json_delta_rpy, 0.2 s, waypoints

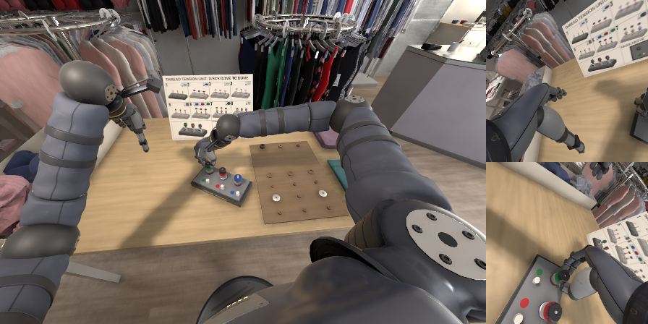R 548 -115 88, -1 -1 -100, 86 51 -1, 17, tips 16 31 124, 24 65 125, 6 62 124, -10 42 56, -22 42 51. L 609 47 237, 0 0 -100, -100 0 0, 96, tips 15 12 123, 21 -106 124, 4 -106 125, -13 -107 122, -28 -104 102. Base. Camera 120 -38 551, 59 -32 -74, -47 -88 0

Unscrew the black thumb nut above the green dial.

{"right": {"position": {"x": 0.5, "y": 1.0, "z": 0.9}, "rotation": {"roll": 0.4, "pitch": -0.3, "yaw": 19.0}, "grip": 0.02, "thumb": {"thumb_x": 0.5, "thumb_y": 13.8, "thumb_z": -4.6}, "index": {"index_x": -1.4, "index_y": -5.4, "index_z": -2.0}, "middle": {"middle_x": 0.8, "middle_y": -4.6, "middle_z": -2.2}, "ring": {"ring_x": -0.8, "ring_y": 1.4, "ring_z": -0.6}, "little": {"little_x": 0.6, "little_y": -0.8, "little_z": 0.6}}, "left": {"position": {"x": 0.2, "y": 0.1, "z": 0.2}}}
